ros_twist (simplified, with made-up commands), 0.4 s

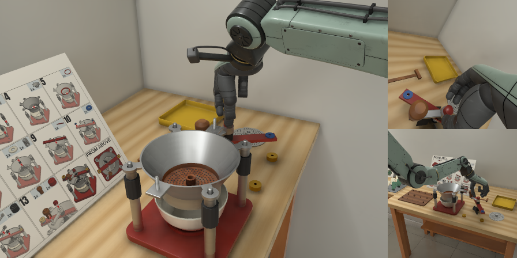R 742 -133 132, 1 0 -100, 64 -77 0, 32, tips 18 28 148, 31 78 149, 9 79 149, -14 50 69. Base. Camera 387 444 482, 53 -68 -50, -80 -61 -2

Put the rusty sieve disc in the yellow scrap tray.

twist: {linear: {x: -0.034, y: 0.139, z: 0.150}, angular: {x: 0.00, y: 0.00, z: 0.68}}
gripper: {position: 0.049}
thumb: {thumb_x: 0.001, thumb_y: -0.004, thumb_z: 0.001}
index: {index_x: 0.000, index_y: 0.015, index_z: 0.001}
middle: {middle_x: -0.002, middle_y: 0.014, middle_z: 0.002}
ring: {ring_x: 0.000, ring_y: -0.001, ring_z: 0.014}
cmd_vel: {linear: {x: 0.000, y: 0.000}, angular: {z: 0.000}}
